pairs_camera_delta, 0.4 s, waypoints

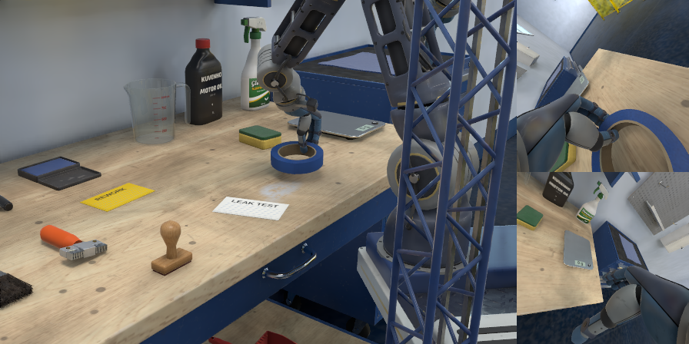R 359 -249 1350, 0 94 34, -12 -34 93, 81, tips 13 -10 103, 18 89 104, 3 90 105, -11 90 102. L 108 -56 1369, 0 94 35, -62 27 -74, 11, tips 13 -26 104, 17 -51 105, 3 -48 106, -11 -44 102. Camera 469, 0 -94 -34

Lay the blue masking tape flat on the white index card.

R: position x=+0 y=+0 z=+0 rotation rx=+0.1 ry=+0.0 rz=+0.0 | L: position x=+1 y=-16 z=-5 rotation rx=-0.1 ry=+0.0 rz=+0.0 grip=-11 thumb thumb_x=+1 thumb_y=-20 thumb_z=-7 index index_x=-1 index_y=+12 index_z=-4 middle middle_x=+1 middle_y=+8 middle_z=-4 ring ring_x=+0 ring_y=+2 ring_z=-1
